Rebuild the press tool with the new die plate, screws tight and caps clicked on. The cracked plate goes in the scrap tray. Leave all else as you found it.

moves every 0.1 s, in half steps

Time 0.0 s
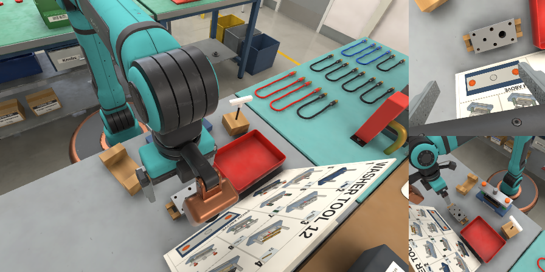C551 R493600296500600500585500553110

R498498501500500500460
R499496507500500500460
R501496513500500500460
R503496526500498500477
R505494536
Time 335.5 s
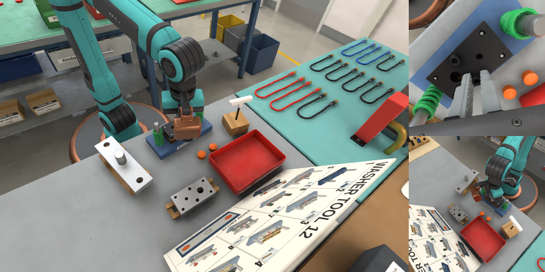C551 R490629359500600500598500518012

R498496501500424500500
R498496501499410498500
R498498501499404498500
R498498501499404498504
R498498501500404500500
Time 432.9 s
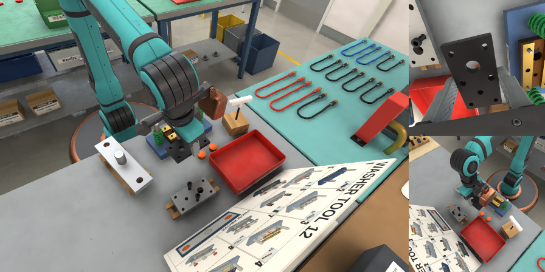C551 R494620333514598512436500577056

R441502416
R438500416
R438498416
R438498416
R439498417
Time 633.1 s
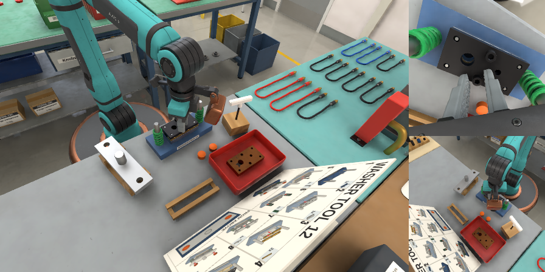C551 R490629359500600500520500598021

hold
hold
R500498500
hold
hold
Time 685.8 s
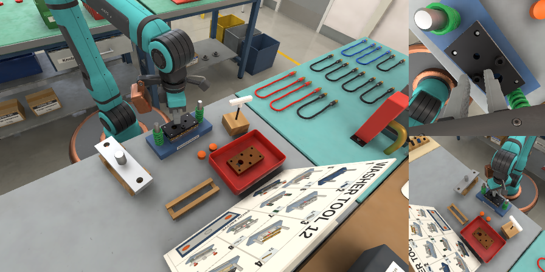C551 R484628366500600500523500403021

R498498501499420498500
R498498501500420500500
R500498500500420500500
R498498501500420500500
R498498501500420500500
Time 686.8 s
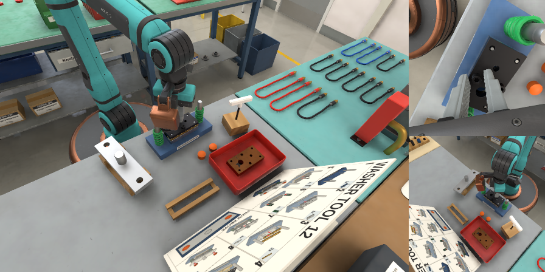C551 R484628367500600500599500488021

R498498501500420500500
R498498501500420500500
R498498501500420500500
R498498501500420500500
R498498501500420500500
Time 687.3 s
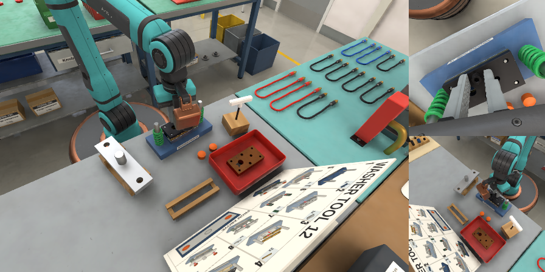C551 R484628367500600500592500540021

R498498501502420499500
R498498501501422497500
R498498501501422497500
R498498501499420498500
R498498501500420500500
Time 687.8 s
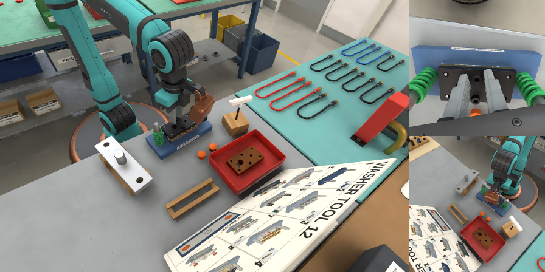C551 R484628367501600500555499583021

R499498503500426500500
R499498503500448500500
hold
hold
hold
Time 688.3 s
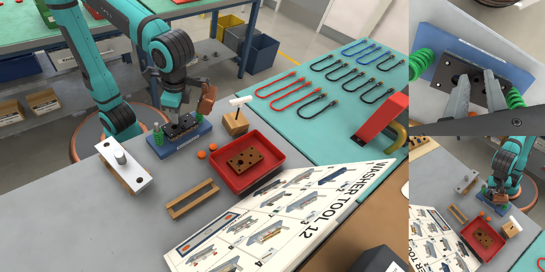C551 R484628367500600500518500598021

hold
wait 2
R498498501500500500496
hold
R498498501500500500496
hold
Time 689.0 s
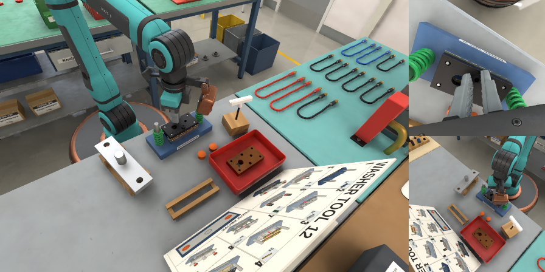C551 R484628367500600500518500598013

R498498501500500500497
hold
R498498501500500500497
hold
R498498501500500500497
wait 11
R498498501500508500500
R498498501500536500500
R499498503500568500500
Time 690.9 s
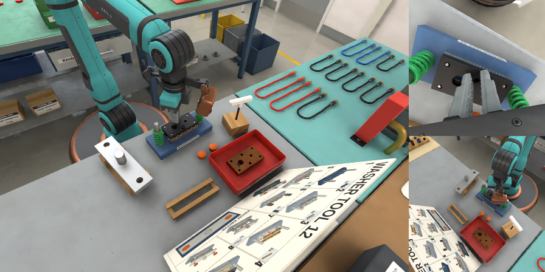C551 R484628367500600501528499596012

R499498503500592500500
R499498503500602500500
R498498501500604500500
R498498501500604500500
R498498501500604500500
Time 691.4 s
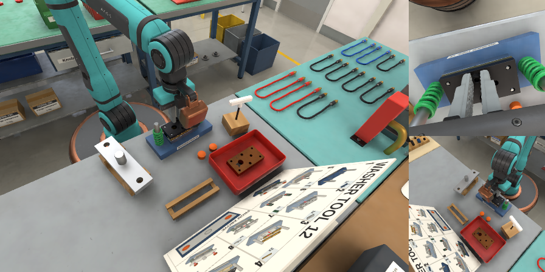C551 R484628367501600501585499553012

R499498503498604501500
R499498503498602501500
R499498503500602500500
R499498503500602500500
R498498501501604502500
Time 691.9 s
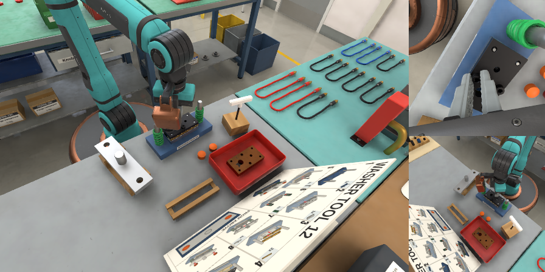C551 R484628367501600500598499482012

R500498500501604502500
R500498500500604500500
R500498500500602500500
R500498500500602500500
R499498503500602500500
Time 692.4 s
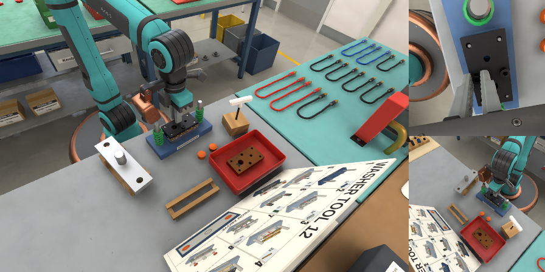C551 R484628366500600500560500420012

R499498503500604500500
R499498503500604500500
R498498501500604500500
R498498501500596500500
R498498501502566499500
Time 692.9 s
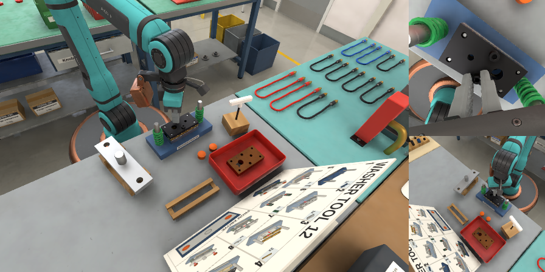C551 R484628366500600499490499400012

R498498501502534499500
hold
hold
hold
R498498501500500500509
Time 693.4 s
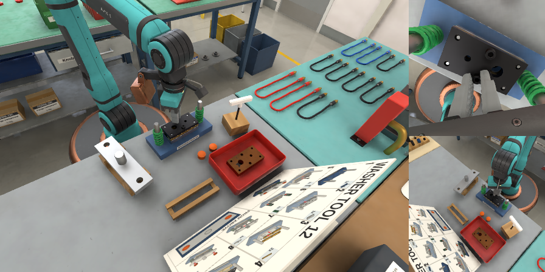C551 R484628366500600500482500402014

hold
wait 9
R499498503500494500500
R499498503500472500500
R499498503500446500500
R498498501500428500500
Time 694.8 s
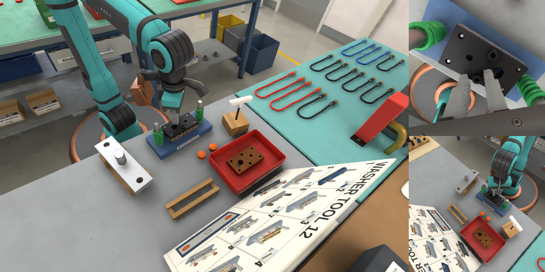C551 R484628366500600500494500400021

R498498501500422500500
R498498501499420498500
R498498501499420498500
R498498501499420498500
R498498501500420500500
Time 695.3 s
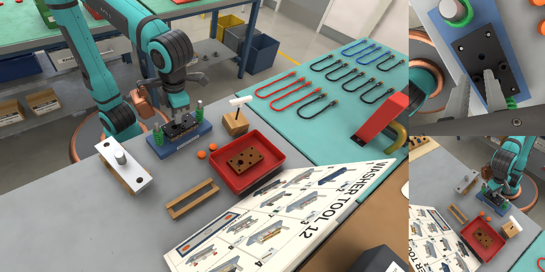C551 R484628366501600500549500413021

R500498500500420500500
R501498502500420500500
R499498503500420500500
R499498503500420500500
R498498501499420498500
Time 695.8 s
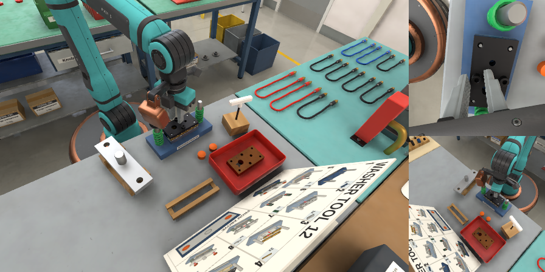C551 R484628367500600501589501455021

R498498501499420498500
R498498501499420498500
R498498501500420500500
R498498501500420500500
R498498501500420500500
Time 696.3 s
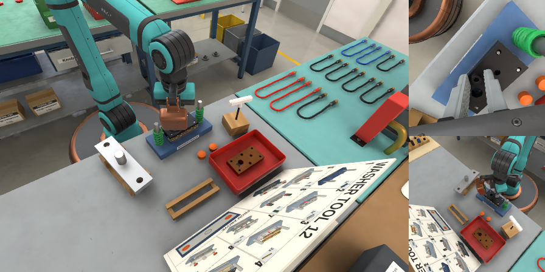C551 R484628366500600501600500505021

R498498501499420498500
R498498501499420498500
R498498501499422498500
R498498501500422500500
R498498501500420500500
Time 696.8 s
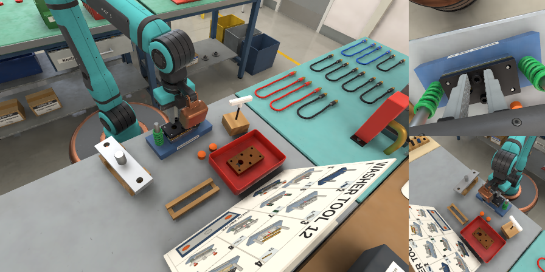C551 R484628367500600500577500564021

R498498501500420500500
R497498502500420500500
R498498504500420500500
R499498503500426500500
R498498501500448500500
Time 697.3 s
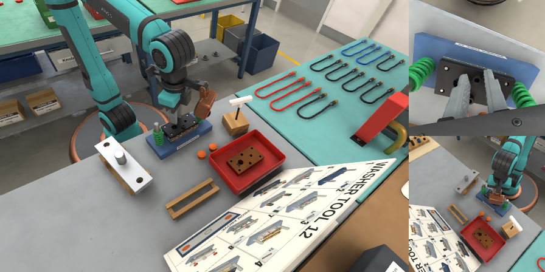C551 R484628367500600500535500594021

hold
hold
hold
R501498502
hold
hold
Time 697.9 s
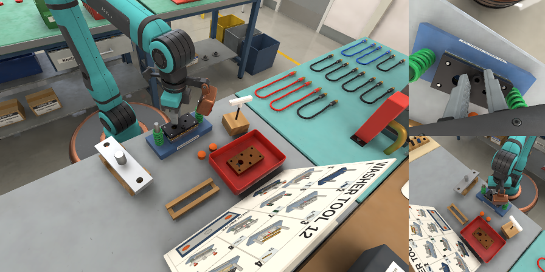C551 R484628367499600500519500598021

hold
R498498501500500500496
hold
R498498501500500500496
hold
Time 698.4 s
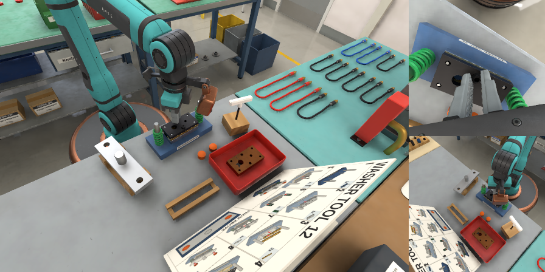C551 R484628367499600500519500598013

R498498501499500498497
hold
R498498501500500500497
R498498501500500500500
hold
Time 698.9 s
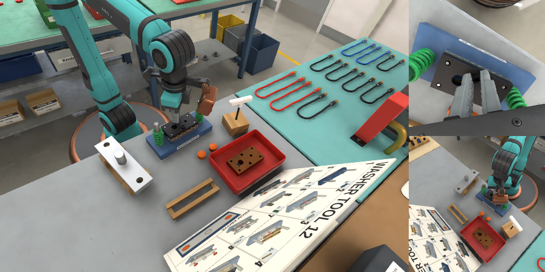C551 R484628367500600500519500598012

R498498501500500500497
hold
R498500501500500500497
hold
hold
R499498503
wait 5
R498498501500508500500
R498498501500536500500
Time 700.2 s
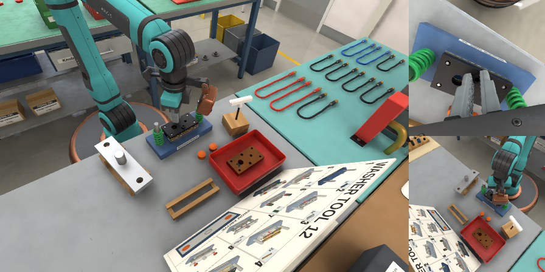C551 R484628367500600500519500598011

R498498501500568500500
R498498501500592500500
R499498503500602500500
R499498503500604500500
R499498503500604500500
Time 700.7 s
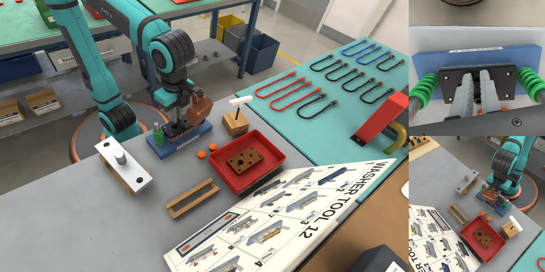C551 R484628367500600501571500570011

R499498503500602500500
R498498501500602500500
R498498501500602500500
R498498501500604500500
R498498501500604500500
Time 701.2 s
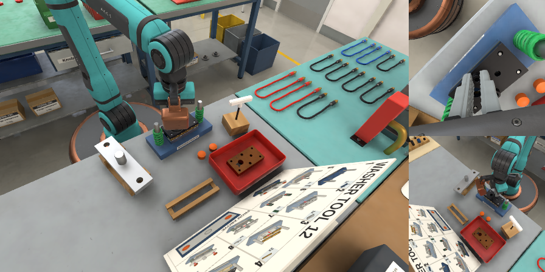C551 R484628367501600500600499504011

R498498501501604502500
R500498500501602502500
R500498500501602502500
R500498500500602500500
R498498501500604500500
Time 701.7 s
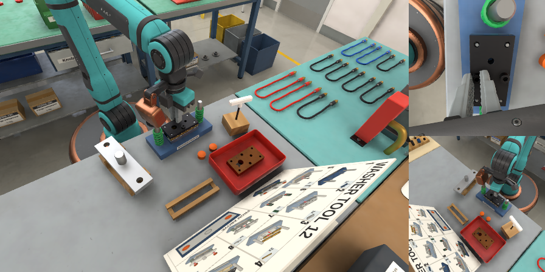C551 R484628366500600501576500435011

R499498503500604500500
R499498503500604500500
R499498503500602500500
R498498501500602500500
R498498501500596500500
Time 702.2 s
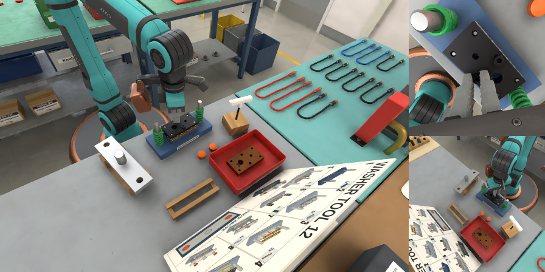C551 R484628366501600500511500401011

R498498501500568500500
hold
hold
hold
hold
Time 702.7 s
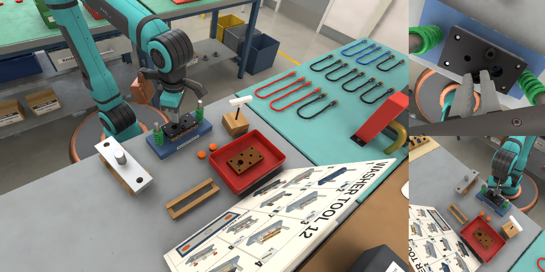C551 R484628366501600500481500402011

R498498501500500500510
hold
hold
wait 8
R499498503500494500500
R499498503500472500500
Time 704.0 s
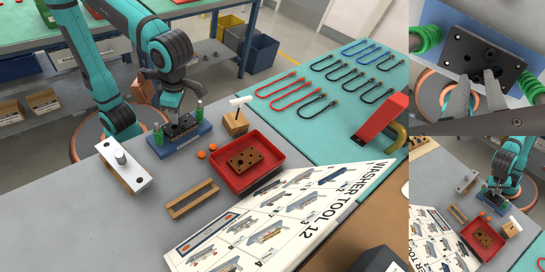C551 R484628366501600500483500402021

R499498503500446500500
R498498501500428500500
R500498500500422500500
R500498500499420498500
R500498500499420498500
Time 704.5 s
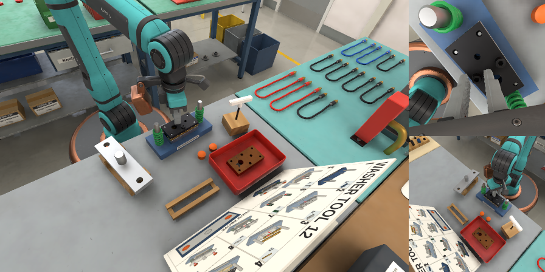C551 R484628366501600500533500406021

R498498501499420498500
R497498502500420500500
R498498504500420500500
R499498503500420500500
R499498503500420500500
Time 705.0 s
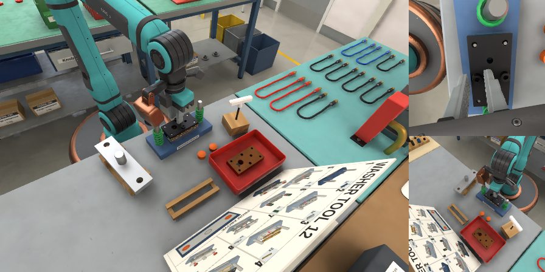C551 R484628367501600501580500439021

R498498501500420500500
R498498501499420498500
R498498501499420498500
R498498501499420498500
R498498501500420500500
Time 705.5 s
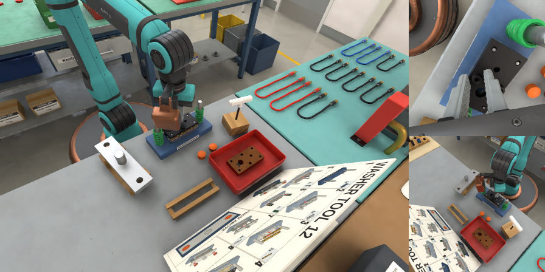C551 R484628367501600501600499493021

R498498501500420500500
R498498501500420500500
R498498501499420498500
R498498501499420498500
R498498501499422498500
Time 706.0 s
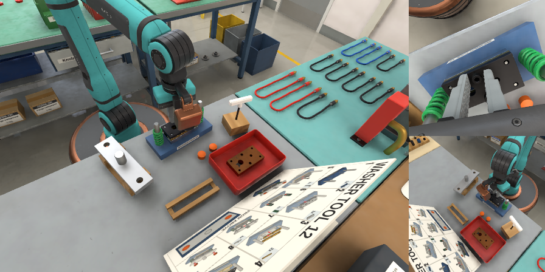C551 R484628367500600501587499549021

R498498501500422500500
R498498501500420500500
R499498503500420500500
R499498503500420500500
R499498503500420500500
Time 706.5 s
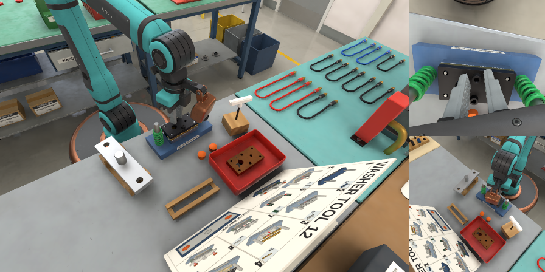C551 R484628367499600501546500589021

R498498501500426500500
R498498501500448500500
hold
hold
hold
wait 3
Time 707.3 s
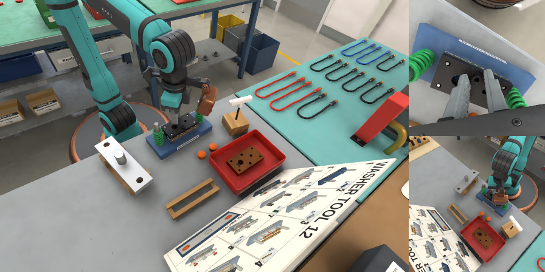C551 R484628367499600501519500598021

R498498501500500500496
hold
R498498501500500500496
hold
R498498501499500498496
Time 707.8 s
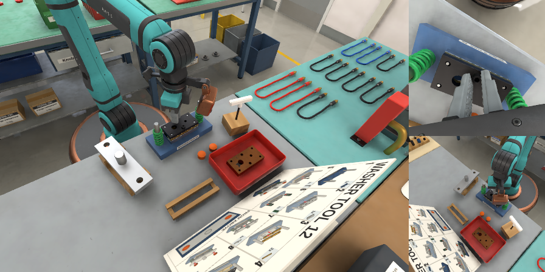C551 R484628367499600501519499598011

hold
R498498501500500500497
hold
hold
hold
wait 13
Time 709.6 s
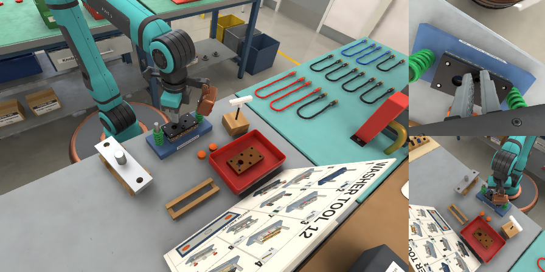C551 R484628367499600501519499598011

R498498501500508500500
R498498501500536500500
R499498503500568500500
R499498503500592500500
R499498503500602500500
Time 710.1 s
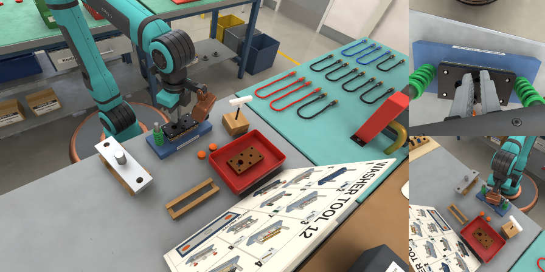C551 R484628367500600501554499584011

R499498503500604500500
R498498501500604500500
R498498501500602500500
R498498501500602500500
R500498500498602501500
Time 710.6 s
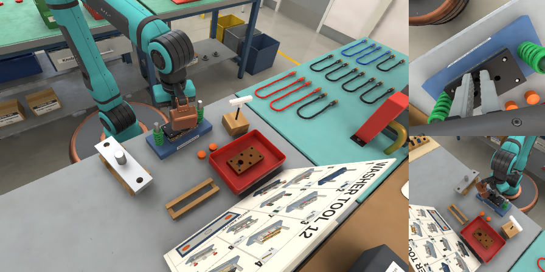C551 R484628367501600501597499525011

R501498502498604501500
R501498502498604501500
R500498500500604500500
R498498501500602500500
R498498501500602500500
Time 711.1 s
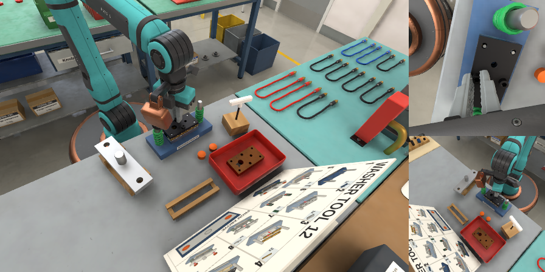C551 R484628367501600500588499453011

R498498501500602500500
R498498501500604500500
R498498501500604500500
R498498501500604500500
R498498501500602500500
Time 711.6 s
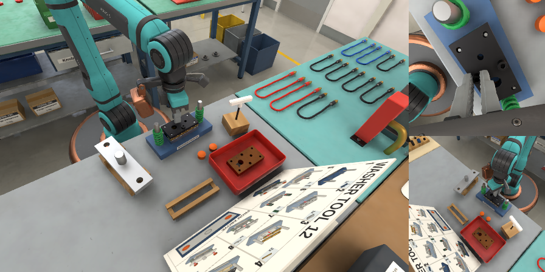C551 R484628366501600500532499405011

R498498501500602500500
R498498501500596500500
R498498501500568500500
hold
hold
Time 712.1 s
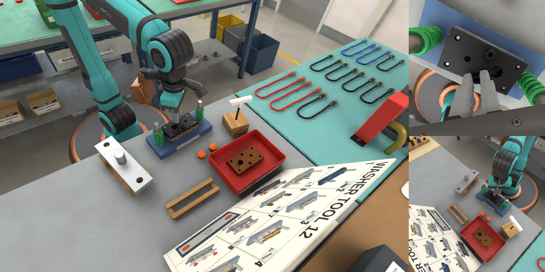C551 R484628366501600499481499402011

hold
hold
R498498501500500500510
hold
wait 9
R499498503500494500500
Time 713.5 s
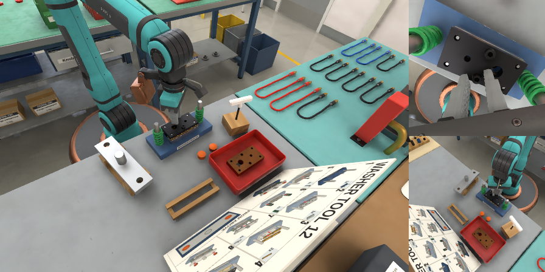C551 R484628366501600499481499402021

R499498503500472500500
R499498503500446500500
R498498501500428500500
R498498501500422500500
R498498501499420498500
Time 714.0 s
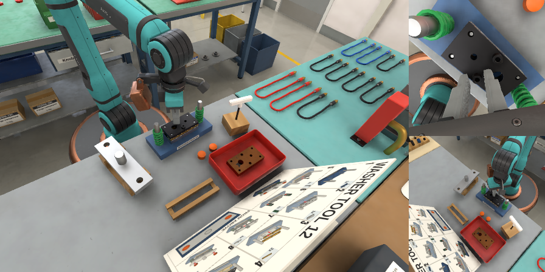C551 R484628366501600500510499401021

R498498501499420498500
R498498501499420498500
R498498501500420500500
R500498500500420500500
R498498501500420500500
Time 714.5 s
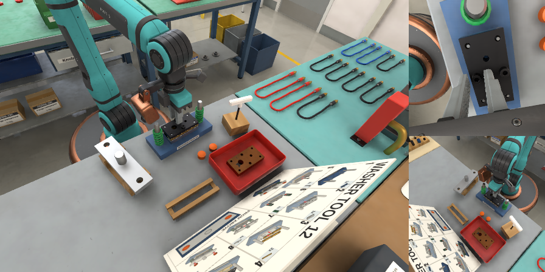C551 R484628366502600501568499426021

R499498503500420500500
R499498503500420500500
R499498503499420498500
R498498501499420498500
R498498501499420498500
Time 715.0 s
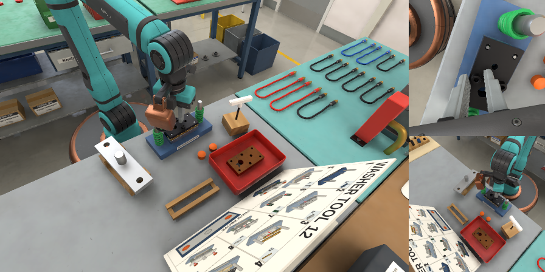C551 R484628367501600501597499476021

R498498501500420500500
R498498501500420500500
R498498501500420500500
R498498501499420498500
R498498501499420498500
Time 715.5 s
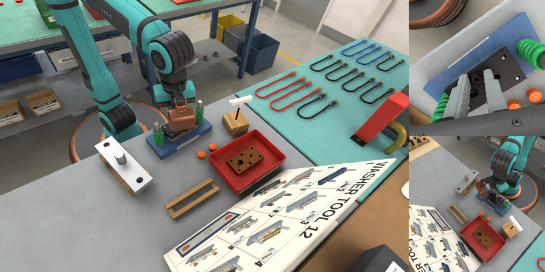C551 R484628367501600502596499528021

R498498501499422498500
R497498502500422500500
R498498501500420500500
R498498501500420500500
R498498501500420500500
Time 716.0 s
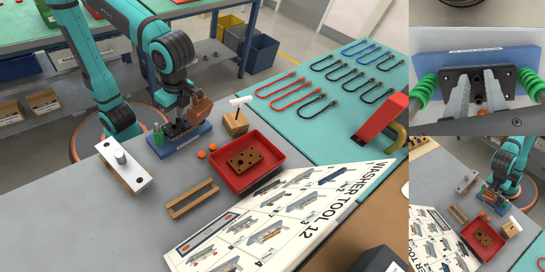C551 R484628367500600502561499579021

R497498502500420500500
R497498502500426500500
R499498503500448500500
hold
hold
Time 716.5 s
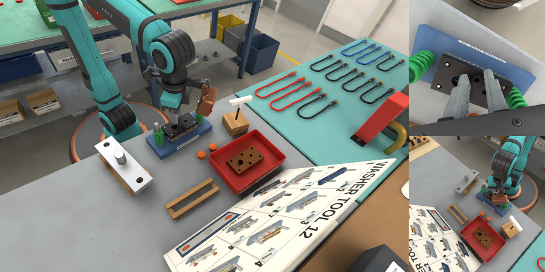C551 R484628367499600501519499598021

R498498501
hold
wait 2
R498498501500500500496
hold
hold
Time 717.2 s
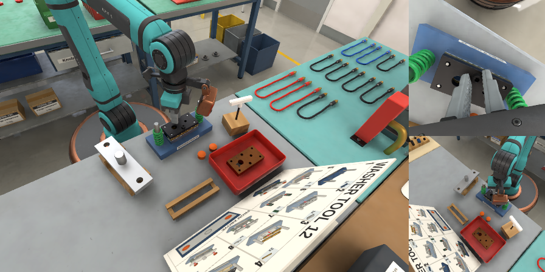C551 R484628367499600501519499598017

R499498503500500500496
hold
R499498503499500498497
R498498501
R498498501500500500497
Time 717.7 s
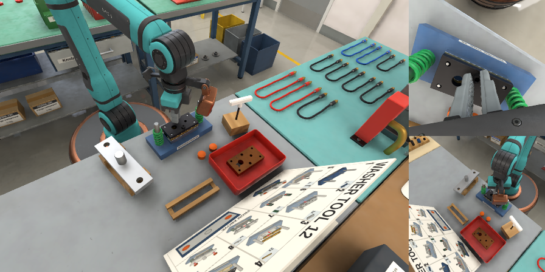C551 R484628367499600501519499598011

hold
hold
hold
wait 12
R499498503500508500500
R499498503500536500500
